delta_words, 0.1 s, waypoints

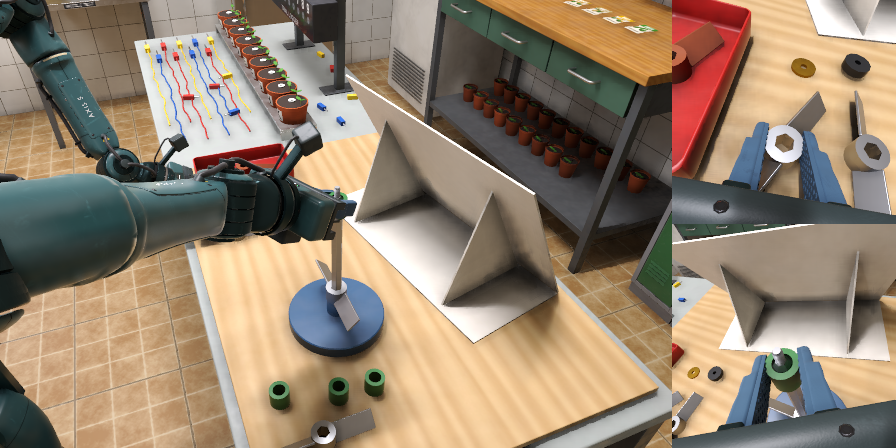R 3 413 550, 54 50 67, 78 0 -63, 25. L -216 625 823, 78 57 25, 31 0 -95, 29. Camera 656, 0 63 77, 100 0 0

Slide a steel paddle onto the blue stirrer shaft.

R down 22 near 1 tipaway 0 close 25 L right 0 tipaway 0 close 29
